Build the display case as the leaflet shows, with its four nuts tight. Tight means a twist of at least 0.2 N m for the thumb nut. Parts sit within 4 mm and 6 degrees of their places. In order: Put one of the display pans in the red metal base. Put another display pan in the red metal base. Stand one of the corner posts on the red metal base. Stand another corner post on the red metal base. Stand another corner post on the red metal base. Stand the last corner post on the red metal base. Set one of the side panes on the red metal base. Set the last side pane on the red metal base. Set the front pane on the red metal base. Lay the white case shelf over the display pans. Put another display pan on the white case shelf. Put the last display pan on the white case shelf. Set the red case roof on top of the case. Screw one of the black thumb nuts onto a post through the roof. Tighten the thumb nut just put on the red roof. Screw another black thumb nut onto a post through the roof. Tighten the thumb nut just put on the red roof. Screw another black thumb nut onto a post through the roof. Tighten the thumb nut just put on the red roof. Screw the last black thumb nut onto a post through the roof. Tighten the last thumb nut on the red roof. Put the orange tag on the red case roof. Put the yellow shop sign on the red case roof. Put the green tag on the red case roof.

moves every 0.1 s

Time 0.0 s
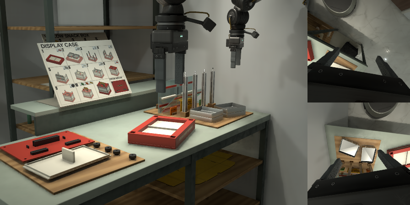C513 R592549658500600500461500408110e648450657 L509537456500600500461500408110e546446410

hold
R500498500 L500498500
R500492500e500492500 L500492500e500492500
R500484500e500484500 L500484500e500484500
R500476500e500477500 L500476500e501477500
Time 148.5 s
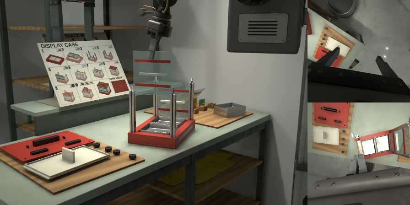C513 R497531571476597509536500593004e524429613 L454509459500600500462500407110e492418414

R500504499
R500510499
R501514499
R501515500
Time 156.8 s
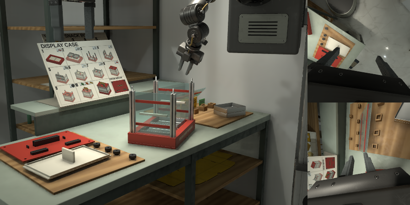C513 R534557665476583551581546464030e570458670 L454509459500600500462500407110e492418414

R517522518505510509500
R518523517505510509500
R517522516505509509500e511530506
R517521516505509509500e514532506
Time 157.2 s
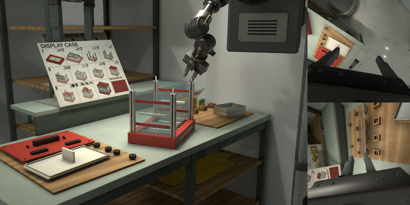C513 R540566671474576560570558458030e574468672 L454509459500600500462500407110e492418414

R518521516505509509500e511529504
R517521516504509509500e512526503
R513522515503508508500e522525505
R510521516503506506500e533522506
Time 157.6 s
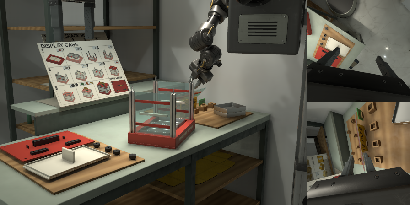C513 R546574677473569567558567453030e579479674 L454509459500600500462500407110e492418414

R506517515503504504500e535514506
R504514513502502503500e531506505
R501509510e522500503
R498505506500500501500e514499502
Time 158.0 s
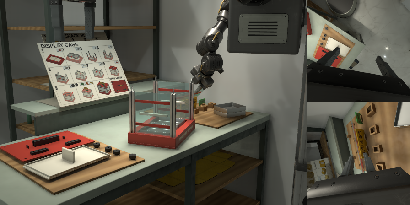C513 R548580683473567570554570454030e591483676 L454509459500600500462500407110e492418414

hold
R498500499
hold
hold
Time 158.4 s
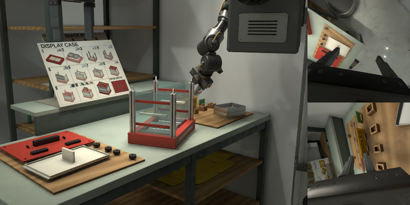C513 R547580683473567569554570454030e592483676 L454509459500600500462500407110e492418414

hold
R500503502
R499505505e504501500
R497506506e505502500
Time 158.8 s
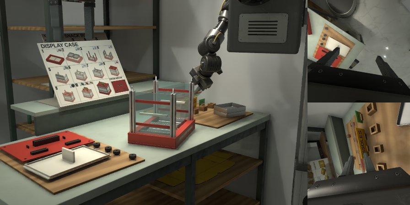C513 R547581684473567569554570454030e593483676 L454509459500600500462500407110e492418414

R497506506e505503500
R497506506e503502500
R498507506e504503500
R498506507e504502500
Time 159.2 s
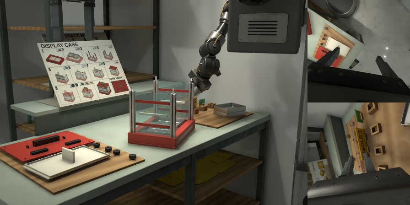C513 R546584687473567569554570453030e594484676 L454509459500600500462500407110e492418414

R497506507e503503500
R497506507e502503500
R498506506e502504500
R498505505e503504500
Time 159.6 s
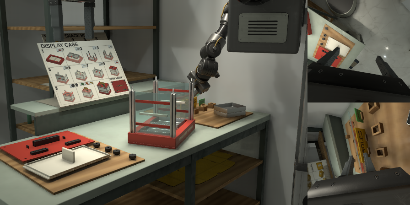C513 R545587690473567569554570454030e595486676 L454509459500600500462500407110e492418414

R498504504e503504500
R499502502
hold
hold
R500500499500500500470
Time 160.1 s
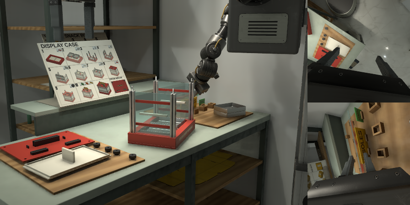C513 R544587690473567569554570454030e596487676 L454509459500600500462500407110e492418414

hold
hold
hold
hold
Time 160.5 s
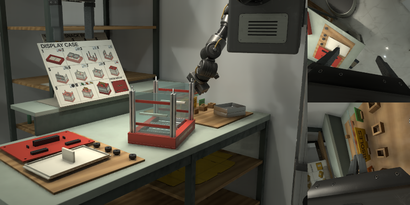C513 R544587690473567569554571454004e596487676 L454509459500600500462500407110e492418414

hold
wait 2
R501496500
R501490500e512498501
R501486500e516498501
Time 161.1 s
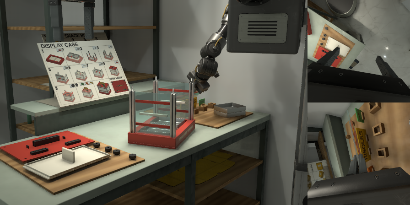C513 R545586690473567569554570453004e597487676 L454509459500600500462500407110e492418414

R501484500e516498501
R500483499e514497501
R499482499500500500500e512497500
R500482500499500499500e511497500
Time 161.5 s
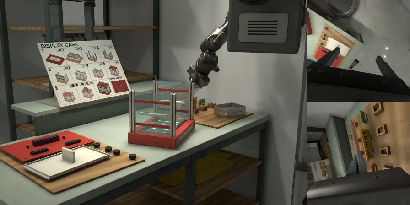C513 R545579690473567569554570453004e603485676 L454509459500600500462500407110e492418414

R500482500498500498500e507496500
R498480500497500497500
R496479500496500495500
R495480500494501493500
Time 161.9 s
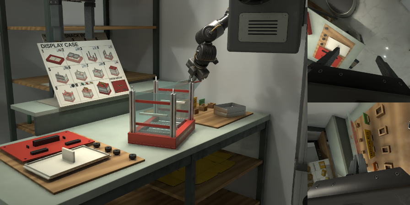C513 R544571690477573565558564450004e604483676 L454509459500600500462500407110e492418414

R494480500493501491500
R494479502493501491500e483485500
R494479503493500491500e487484501
R495478502493500491500e488484501
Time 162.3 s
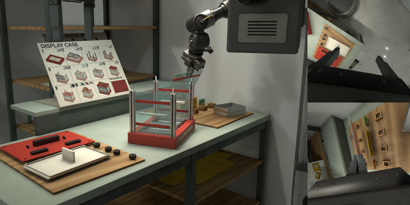C513 R542563691487581557565550443004e599478677 L454509459500600500462500407110e492418414

R496479500493500491500e486483500
R496479499493500491500e485481499
R495479499492500491500e485478498
R494477498492500491500e482476497
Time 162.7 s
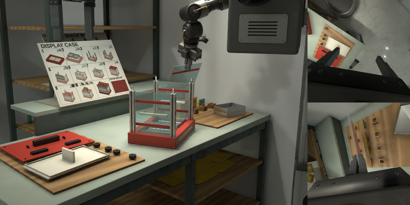C513 R540556691496587549570538439004e594471676 L454509459500600500462500407110e492418414

R495475498492500491500e484476497
R496472495492499490500e481470495
R497470491492498490500e480463492
R499467485493497491500e481459490
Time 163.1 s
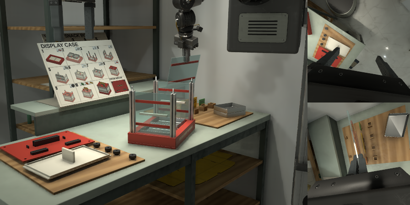C513 R539545688508592537575519437004e587459674 L454509459500600500462500407110e492418414

R500464479494497492500e484458488
R502465474495496493500e487459487
R503467472496495494500e491463486
R503468470497495496500e493465486
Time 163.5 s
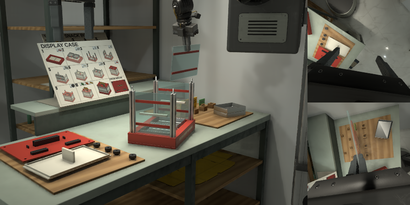C513 R539531678515594532580508441004e582443670 L454509459500600500462500407110e492418414

R503470467498495496500e494466485
R503472465498495497500e492464482
R503476465498495497500e492464479
R502484476e494475485
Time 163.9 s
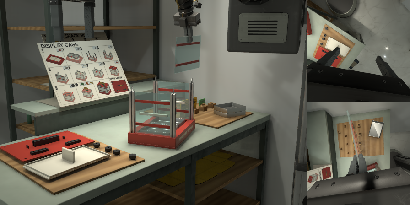C513 R540521665516594531584503446004e579429663 L454509459500600500462500407110e492418414

hold
R500499498
hold
hold
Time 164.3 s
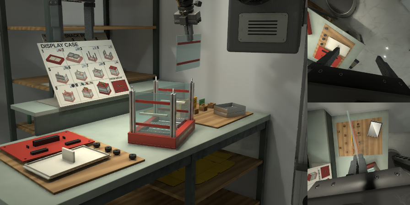C513 R540520664517594530584503446004e579427661 L454509459500600500462500407110e492418414

hold
R500499498
R499499497
hold
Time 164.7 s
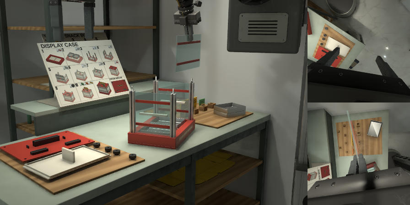C513 R540520663516594530584503446004e579427661 L454509459500600500462500407110e492418414

hold
hold
hold
hold
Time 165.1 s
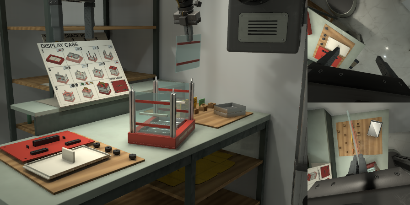C513 R540520664516594530584503446004e578427661 L454509459500600500462500407110e492418414

R499492484499498499500
R498486470499496498500
R496485462499495498500
R495489460499496499500
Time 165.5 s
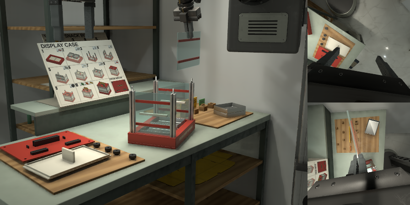C513 R539516653517594530587500450004e575423658 L454509459500600500462500407110e492418414

R494494459499497499500e480486481
R494497459500497499500e476486479
R493500460500497500500e474489478
R493502460500497500500e473492479
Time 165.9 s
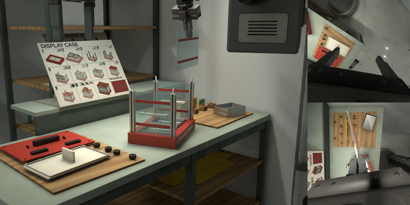C513 R536515637516594531589500454004e566418650 L454509459500600500462500407110e492418414

R493502459499497500500e473493477
R493500458499497500500e474492474
R493499458499497500500e474492472
R494500458500497500500e474493470
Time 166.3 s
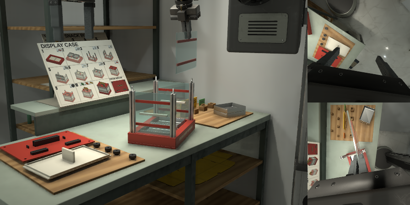C513 R534516621515594531591500458004e555415640 L454509459500600500462500407110e492418414

R494499459500497500500e475493470
R495499459500497500500e477494469
R494499463500497500500e480495471
R493500465499497500500e482497472
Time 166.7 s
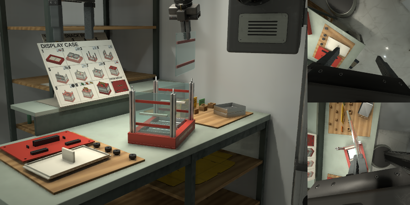C513 R531516605513594532592500462004e546412628 L454509459500600500462500407110e492418414

R494500470499498500500e485497476
R496500474499498500500
R497500480
R497501485500499500500
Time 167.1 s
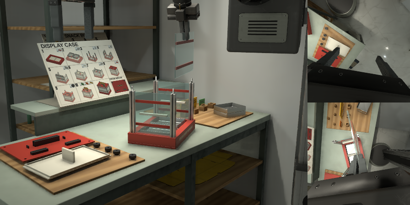C513 R529516595512594532593500464004e540411619 L454509459500600500462500407110e492418414

R498504491
R499506495
R499506498
R499505499
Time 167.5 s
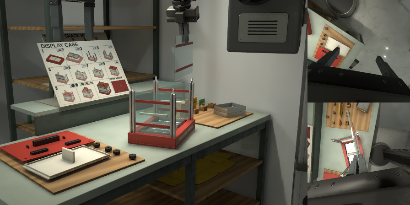C513 R529518593512594532593500464004e537413617 L454509459500600500462500407110e492418414

R500504499
R500504499
R500505500
R500505500
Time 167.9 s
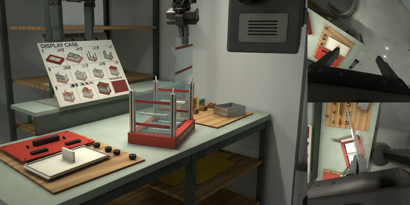C513 R528520593512594532593500464004e536415616 L454509459500600500462500407110e492418414

R500504501
R500504501
hold
R501501500
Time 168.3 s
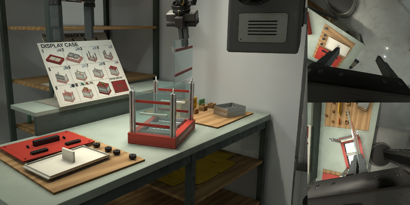C513 R528522594512594532593500464004e535416616 L454509459500600500462500407110e492418414

hold
hold
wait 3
R500499501
hold
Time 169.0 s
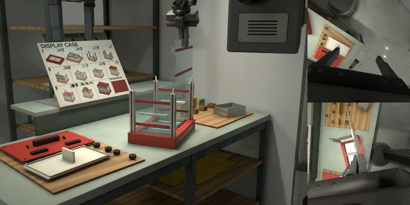C513 R528522594512594532593500464004e535416617 L454509459500600500462500407110e492418414

hold
R501500500
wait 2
R500500500
R499501500
R499501500
